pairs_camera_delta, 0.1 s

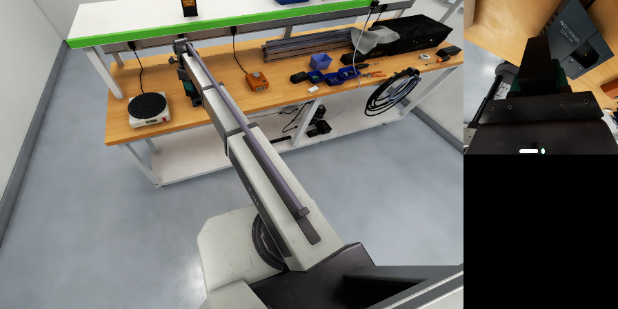R -211 -361 916, 0 53 85, 40 -77 49, 38. Base. Camera 1517, 0 -54 -84

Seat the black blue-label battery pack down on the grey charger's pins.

position x=+16 y=-15 z=+9 rotation rx=-0.1 ry=-4.6 rz=-7.2 grip=-37 | base forward=+0 left=+0 turn_left=+0.0
